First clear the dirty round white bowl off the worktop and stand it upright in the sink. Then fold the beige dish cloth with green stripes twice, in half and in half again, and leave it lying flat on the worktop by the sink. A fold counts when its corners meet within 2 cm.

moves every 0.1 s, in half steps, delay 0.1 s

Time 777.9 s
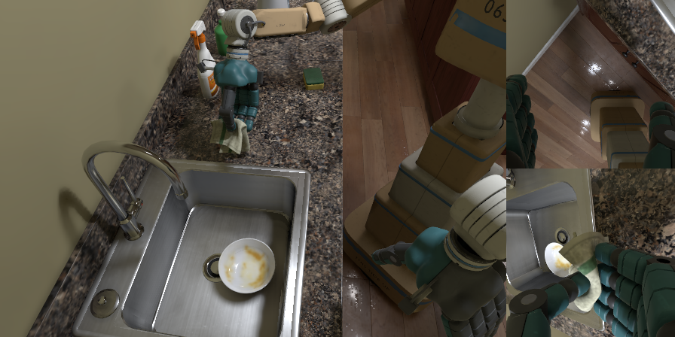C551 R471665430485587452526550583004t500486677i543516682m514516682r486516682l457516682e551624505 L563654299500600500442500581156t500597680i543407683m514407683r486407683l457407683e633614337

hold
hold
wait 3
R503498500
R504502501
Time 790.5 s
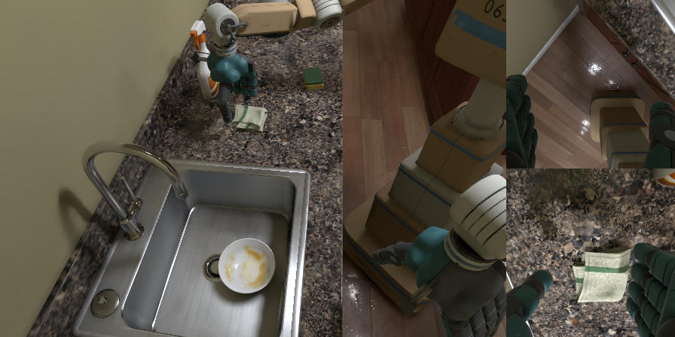C551 R470671462500600500530500595113t500430681i543569684m514569684r486569684l457569684e545617499 L563654299500600500442500581156t500597680i543407683m514407683r486407683l457407683e633614337

hold
R504496498499498501500t500499499i500500499m500500499r500500499l500500499
R504496498499492501500
R503498500500486500500t500504500i500496500m500496500r500496500l500496500
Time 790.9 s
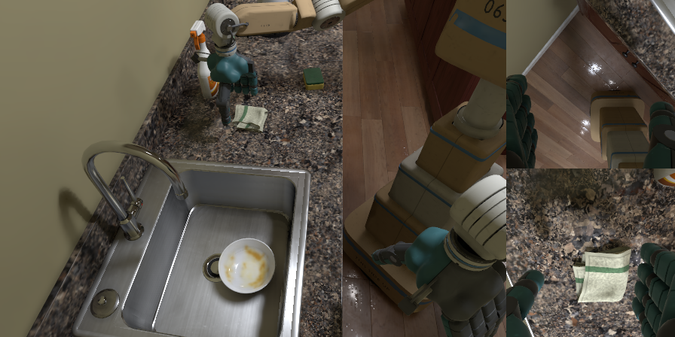C551 R470671462500600500529500596128t500422681i543575684m514575684r486575684l457575684e545618499 L563654299500600500442500581156t500597680i543407683m514407683r486407683l457407683e633614336

R501498499500480500500t500504501i500498501m500498501r500498501l500498501
R501500496500476500500t500501500i500498500m500498500r500498500l500498500
R501500496500470500500t500504500i500495500m500495500r500495500l500495500
R501502496500468500500t500509500i500491500m500491500r500491500l500491500
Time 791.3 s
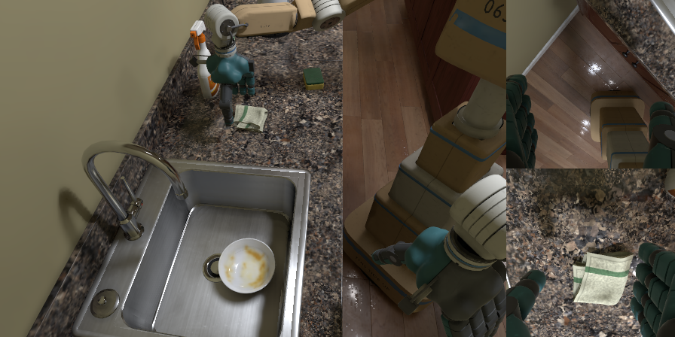C551 R469672462500600500513500599123t500424681i543573684m514573684r486573684l457573684e544617498 L563654299500600500442500581156t500597680i543407683m514407683r486407683l457407683e633614337

R501502496499466501500t500504500i500499500m500499500r500499500l500499500
R501504496499466501500t500510500i500497500m500497500r500497500l500497500
R503502497501468501500t500502500i500497500m500497500r500497500l500497500
R501502496501468501500t500507500i500490500m500490500r500490500l500490500
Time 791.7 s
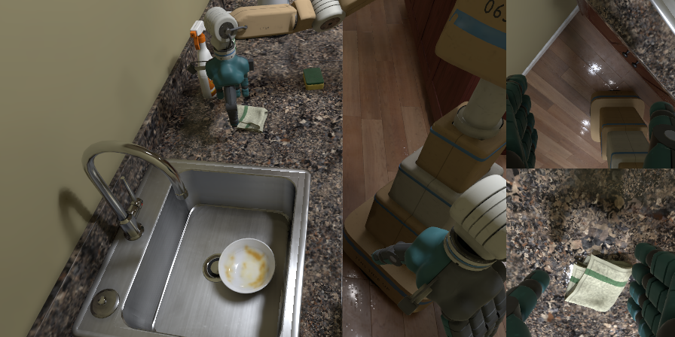C551 R469673461500600499490500599113t500430681i543568684m514568684r486568684l457568684e544617497 L563654299500600500442500581156t500597680i543407683m514407683r486407683l457407683e633614337

R503502494500466500500t500510500i500489500m500489500r500489500l500489500
R503502494500466500500t500511500i500489500m500489500r500489500l500489500
R501500496499468501500t500511500i500490500m500490500r500490500l500490500
R500500497499468501500t500511500i500489500m500489500r500489500l500489500
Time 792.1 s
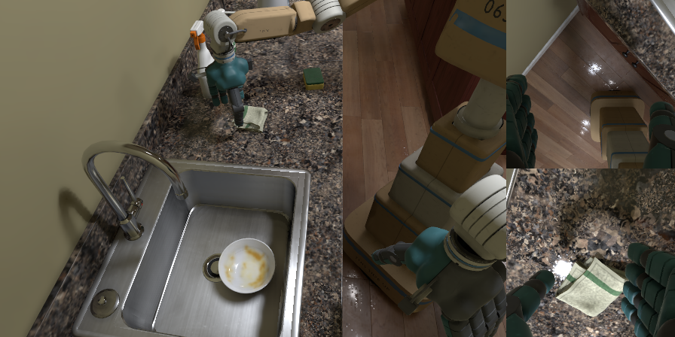C551 R468675460500600500465500594093t500438681i543557684m514557684r486557684l457557684e544617495 L563654299500600500442500581156t500597680i543407683m514407683r486407683l457407683e633614337

R500502497500468500500t500510500i500495500m500495500r500495500l500495500
R500502494499466499500t500511500i500495500m500495500r500495500l500495500
R503504494499468499500t500505500i500495500m500495500r500495500l500495500
R504504496499468499500t500505500
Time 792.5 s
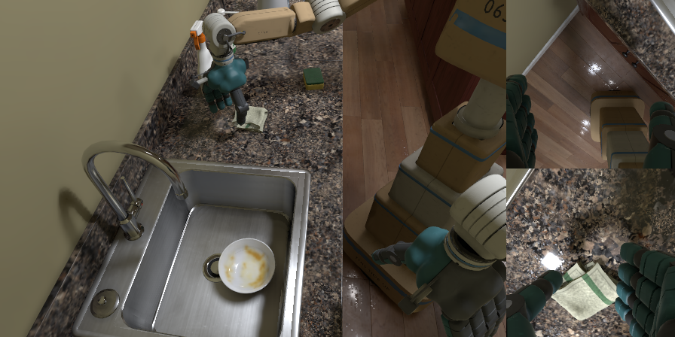C551 R467676459501600499442501581074t500449681i543549684m514549684r486549684l457549684e544617494 L563654299500600500442500581156t500597680i543407683m514407683r486407683l457407683e633614337

R503504497499466499500t500505500i500495500m500495500r500495500l500495500
R500502497499466499500t500510500i500495500m500495500r500495500l500495500
R500504497499468499500t500505500i500495500m500495500r500495500l500495500
R501504496499468499500t500508500i500491500m500491500r500491500l500491500
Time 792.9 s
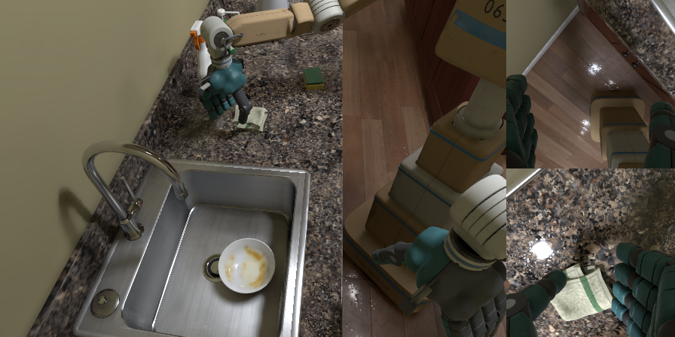C551 R467678458503600498423503564063t500454681i543543684m514543684r486543684l457543684e543616492 L563654299500600500442500581156t500597680i543407683m514407683r486407683l457407683e633614337

R503504497499468499500i500494500m500494500r500494500l500494500
R501502496499470499500t500506500i500494500m500494500r500494500l500494500
R500502497499472499500t500506500i500494500m500494500r500494500l500494500
R501500499499476499500t500506500i500494500m500494500r500494500l500494500
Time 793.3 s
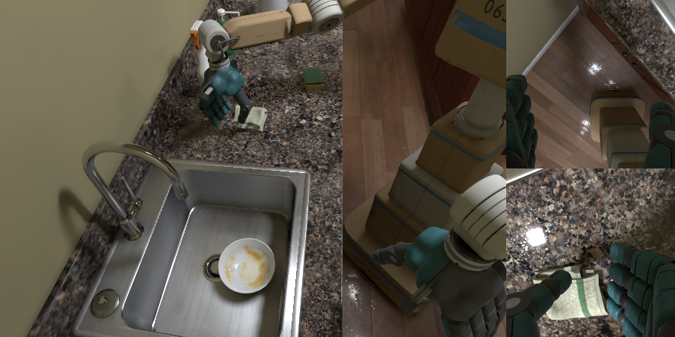C551 R466680457505600498410505543049t500461681i543535684m514535684r486535684l457535684e542614489 L563654299500600500442500581156t500597680i543407683m514407683r486407683l457407683e633614337

R503498500500484500500t500506500i500494500m500494500r500494500l500494500
R504498501500490500500t500503499i500499499m500499499r500499499l500499499
Rt500507498i500497499m500497499r500497499l500497499
Rt500502500i500499500m500499500r500499500l500499500
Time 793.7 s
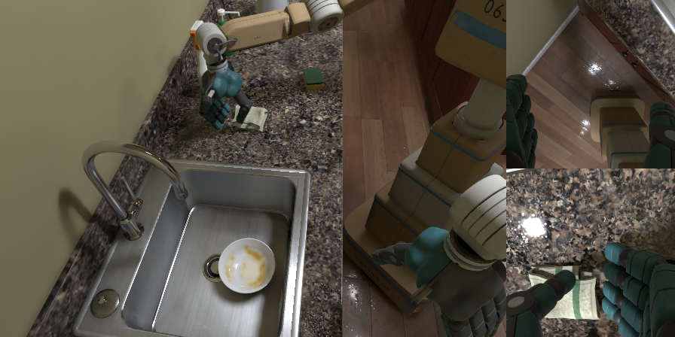C551 R465681457506600498405507530037t500466681i543529684m514529684r486529684l457529684e541612487 L563654299500600500442500581156t500597680i543407683m514407683r486407683l457407683e633614337

Rt500506499i500497500m500497500r500497500l500497500
Rt500508497i500496499m500496499r500496499l500496499
Rt500501500i500499500m500499500r500499500l500499500
hold
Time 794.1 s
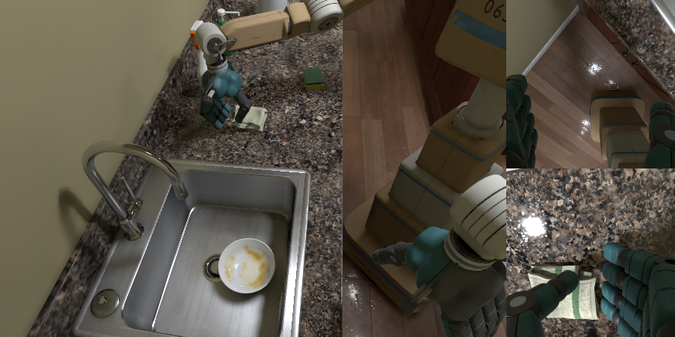C551 R465681457506600498405507530028t500472679i543526683m514526683r486526683l457526683e541612487 L563654299500600500442500581156t500597680i543407683m514407683r486407683l457407683e633614337

R506500500
R506504500
R507506501499500499500i500501500m500501500r500501500l500501500
R507506501
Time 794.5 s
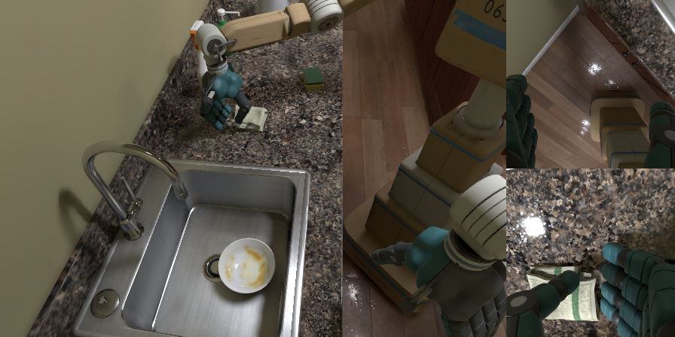C551 R465682457507600498405507530030t500471680i543527683m514527683r486527683l457527683e541612486 L563654299500600500442500581156t500597680i543407683m514407683r486407683l457407683e633614337

R506506500
R507504498t500499500
R507504498
R507506501
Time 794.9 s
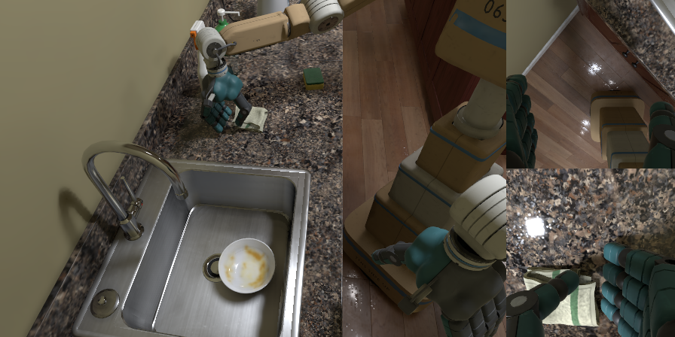C551 R465685457507600497405508530031t500471680i543527683m514527683r486527683l457527683e540612485 L563654299500600500442500581156t500597680i543407683m514407683r486407683l457407683e633614337

R507506501
R507504501
R506502500
R506502500
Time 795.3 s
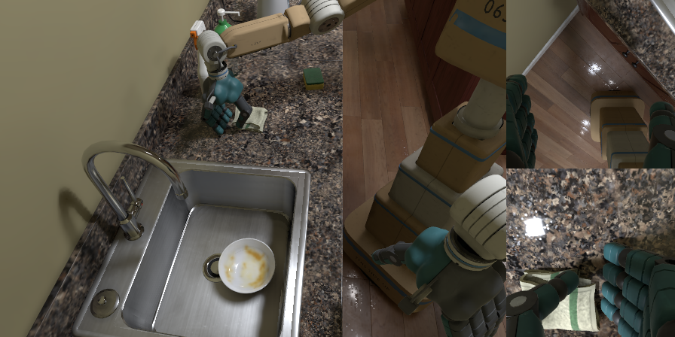C551 R466687457507600497405508530032t500470680i543527683m514527683r486527683l457527683e541612485 L563654299500600500442500581156t500597680i543407683m514407683r486407683l457407683e633614337

R508500500
R510500501
R508502500
R507494501t500499501
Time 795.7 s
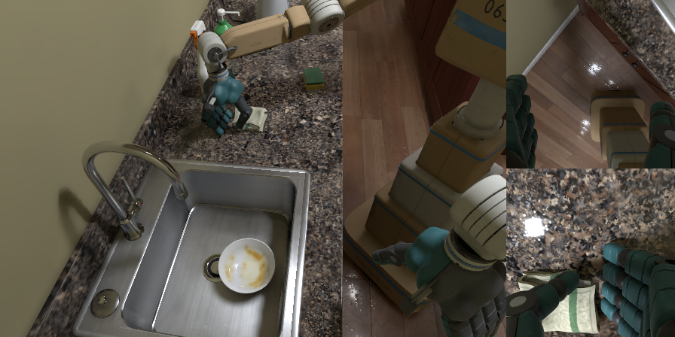C551 R466688457507600497405508530031t500470680i543527683m514527683r486527683l457527683e541612484 L563654299500600500442500581156t500597680i543407683m514407683r486407683l457407683e633614337

hold
hold
Rt500499501
hold
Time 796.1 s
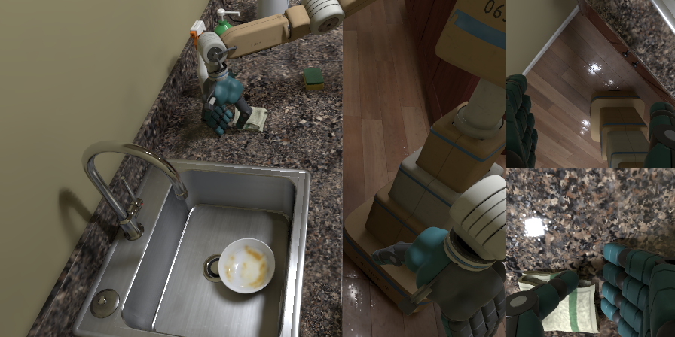C551 R465688457507600497405508530032t500470680i543527683m514527683r486527683l457527683e540612484 L563654299500600500442500581156t500597680i543407683m514407683r486407683l457407683e633614337

hold
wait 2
R508498500499500499500t500501500i500499500m500499500r500499500l500499500
R508498500500500497500t500503499
R510498501500500497500t500502500
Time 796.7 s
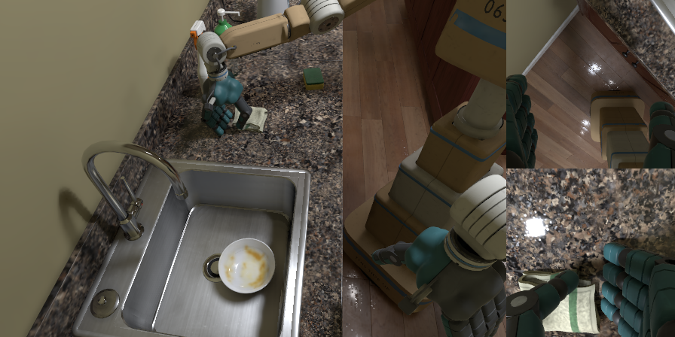C551 R466688457508600497405509530031t500470681i543527683m514527683r486527683l457527683e540611484 L563654299500600500442500581156t500597680i543407683m514407683r486407683l457407683e633614337

R511496500498500496500t500502499
R510496501498500496500t500505499i500499500m500499500r500499500l500499500
R513496501t500503500i500497500m500497500r500497500l500497500
R514496499499500499500t500503499i500499500m500499500r500499500l500499500
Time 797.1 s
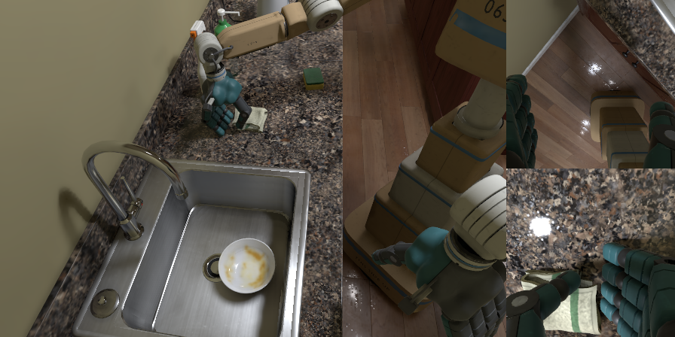C551 R466688457512599496405513530027t500473680i543526683m514526683r486526683l457526683e538608481 L563654299500600500442500581156t500597680i543407683m514407683r486407683l457407683e633614337

R513496501t500508497i500497499m500497499r500497499l500497499
R513496501500502497500t500513496i500495499m500495499r500495499l500495499
R516496501500500497500t500514495i500494498m500494498r500494498l500494498
R514494499499500499500t500516494i500493498m500493498r500493498l500493498
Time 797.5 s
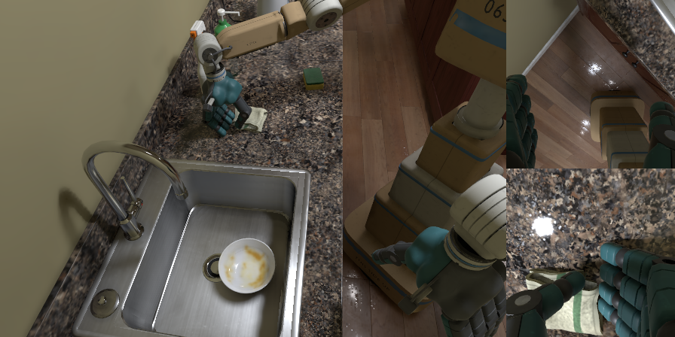C551 R467688456514599496406515529013t500483677i543521682m514521682r486521682l457521682e538606480 L563654299500600500442500581156t500597680i543407683m514407683r486407683l457407683e633614337

R513494501499500499500t500513495i500493498m500493498r500493498l500493498
R513492501498500496500t500509497i500495499m500495499r500495499l500495499
R518492501498500496500t500506499i500496500m500496500r500496500l500496500
Rt500505499i500496500m500496500r500496500l500496500 L506498500
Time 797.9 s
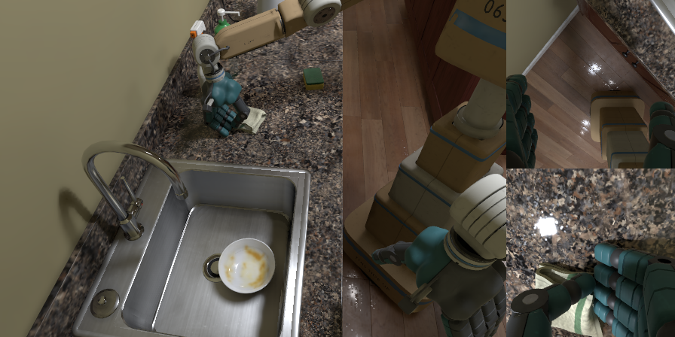C551 R467689456517598494406518529000t500493673i543515681m514515681r486515681l457515681e536602477 L563654300500600500442500581156t500597680i543407683m514407683r486407683l457407683e633614337

hold
R516492504500500500500t500502500
Rt500500501i500498500m500498500r500498500l500498500
Rt500499502i500499501m500499501r500499501l500499501
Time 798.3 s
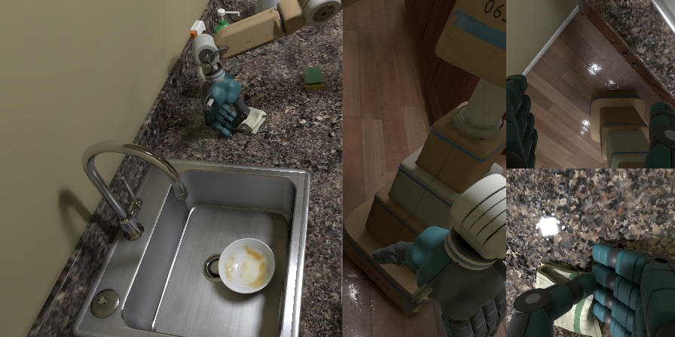C551 R467689456518598494406519529000t500495673i543513681m514513681r486513681l457513681e535600476 L563654300500600500442500581156t500597680i543407683m514407683r486407683l457407683e633615337

Rt500498503i500500501m500500501r500500501l500500501e490462472
Rt500497503
Rt500496503
R519494504t500496503i500501501m500501501l500501501
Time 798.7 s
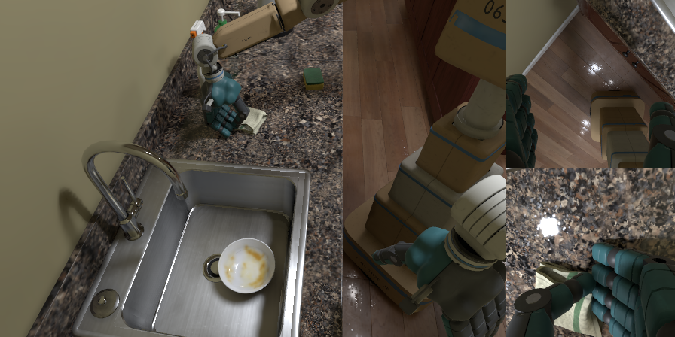C551 R467689456518598494406519529000t500492676i543513682m514513682r486513682l457513682e533592471 L563654299500600500442500581156t500597680i543407683m514407683r486407683l457407683e633615336

Rt500496503r500501501e504510501
R516492504t500495502i500501501m500501501r500501501l500501501e509536517
R510490504502502504500t500493503i500502501m500502501r500502501l500502501e515560533
R507490507502502507500t500488503i500505501m500505501r500505501l500505501
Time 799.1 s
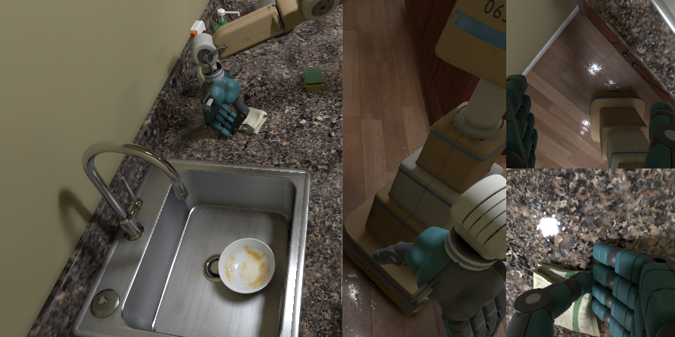C551 R467688456517598495406518529000t500489678i543514683m514514683r486514683l457514683e534594472 L563654299500600500442500581156t500597680i543407683m514407683r486407683l457407683e633615337

R507490507502500507500t500493502i500502501m500502501r500502501l500502501
R507490507500500506500t500488501i500506500m500506500r500506500l500506500
R507488504500500506500t500493501i500501500m500501500r500501500l500501500
R506488503502500507500t500488501i500506500m500506500r500506500l500506500
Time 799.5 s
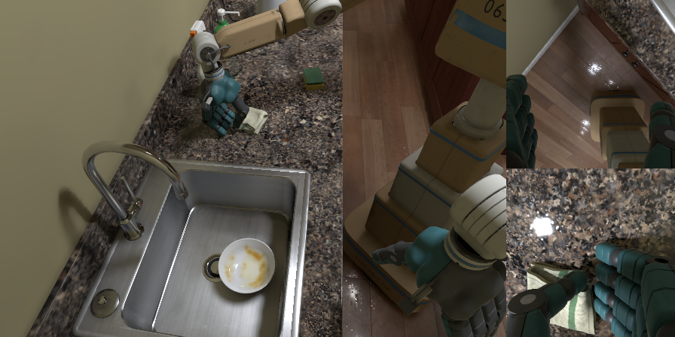C551 R465687457512599496405513530015t500478680i543519684m514519684r486519684l457519684e537605480 L563654299500600500442500581156t500597680i543407683m514407683r486407683l457407683e633614337

R506488503502500507500t500492500i500501500m500501500r500501500l500501500
R504482501502500507500t500492500i500506500m500506500r500506500l500506500
R506478503503502508500t500500499i500502500m500502500r500502500l500502500
R508478500503506508500t500497500i500507500m500507500r500507500l500507500
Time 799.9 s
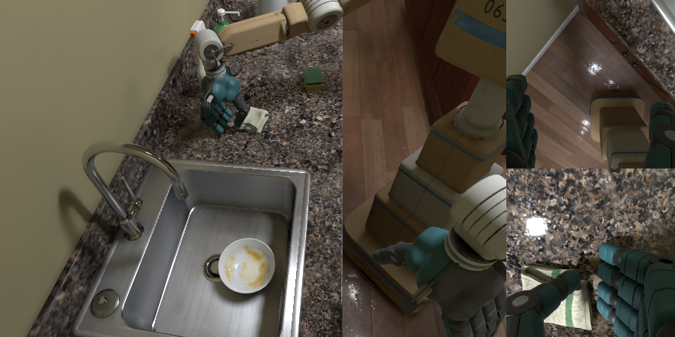C551 R464685457508600498405508530026t500471681i543522684m514522684r486522684l457522684e539609483 L563654299500600500442500581156t500597680i543407683m514407683r486407683l457407683e633614337

R513484501502512507500t500501500i500503500m500503500r500503500l500503500
R513484501500514506500t500497500i500505500m500505500r500505500l500505500
R513484501502514504500t500499500i500501500m500501500r500501500l500501500
R513484501502516504500t500497500i500503500m500503500r500503500l500503500
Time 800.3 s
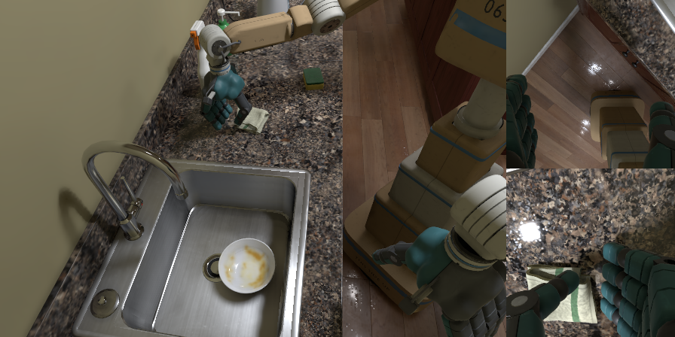C551 R466682457502600499408502538031t500470680i543527684m514527684r486527684l457527684e542615488 L563654300500600500442500581156t500597680i543407683m514407683r486407683l457407683e633614337

R513486501503516506500
R510488501502510504500
hold
Rt500499500
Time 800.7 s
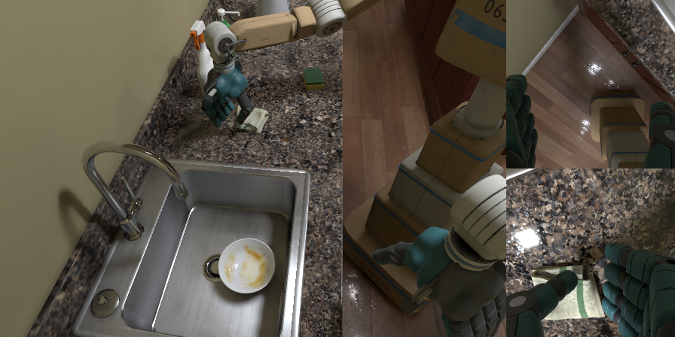C551 R467680457499600500411499546035t500468681i543529684m514529684r486529684l457529684e545618491 L563654299500600500442500581156t500597680i543407683m514407683r486407683l457407683e633614337

hold
Rt500499500i500501500m500501500r500501500l500501500
R504496501499504499500t500498500
R503498503499508499500t500499500
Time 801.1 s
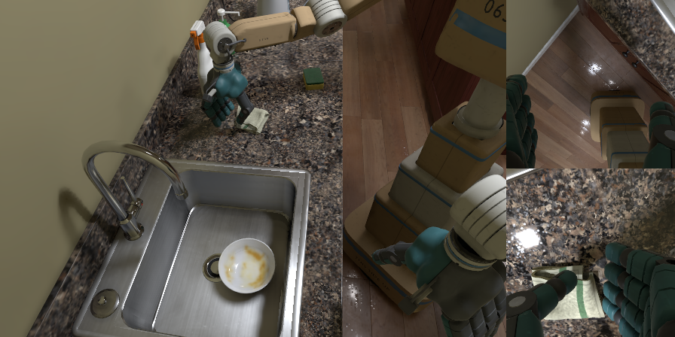C551 R467681457499600500412499547036t500468681i543530684m514530684r486530684l457530684e544618491 L563654299500600500442500581156t500597680i543407683m514407683r486407683l457407683e633614337

R504498504499514499500t500496500i500503500m500503500r500503500l500503500
R510494504500520500500t500499500i500501500m500501500r500501500l500501500
R514490505501526501500t500494500i500506500m500506500r500506500l500506500
R516490506501530501500t500499500i500501500m500501500r500501500l500501500
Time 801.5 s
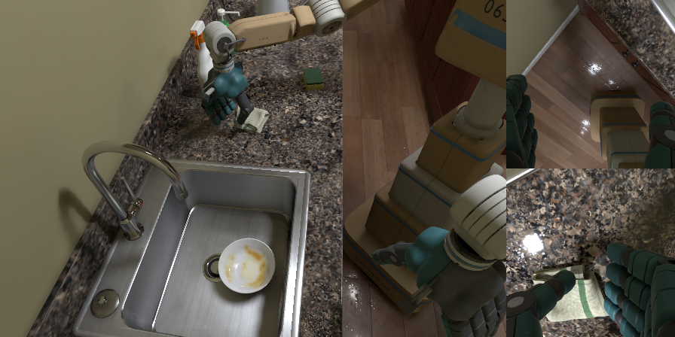C551 R467681458500600500418500557040t500466681i543532684m514532684r486532684l457532684e544618492 L563654300500600500442500581156t500597680i543407683m514407683r486407683l457407683e633614337

R516492506500532500500t500494500i500505500m500505500r500505500l500505500
R516494506500532500500t500499500i500500499m500500499r500500499l500500499
R514494508500530500500t500493500i500506500m500506500r500506500l500506500
R513494507500530500500t500499500i500501500m500501500r500501500l500501500
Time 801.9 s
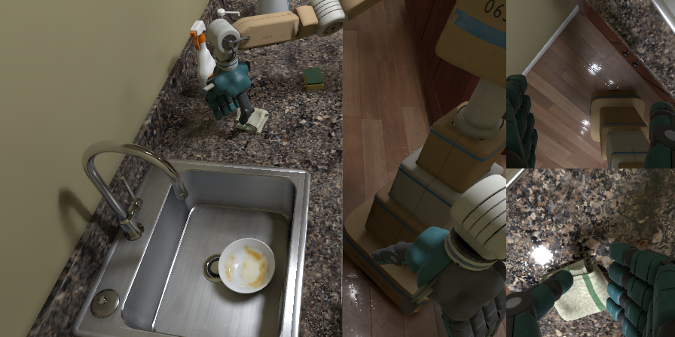C551 R470680459499600501434499575047t500462681i543535684m514535684r486535684l457535684e546620495 L563654300500600500442500581156t500597680i543407683m514407683r486407683l457407683e633614337

R512494505500532500500t500494500i500506500m500506500r500506500l500506500
R513496504500532500500t500498500i500501500m500501500r500501500l500501500
R514496505500532500500t500493500i500506500m500506500r500506500l500506500
R512494505500530500500t500498500i500501500m500501500r500501500l500501500
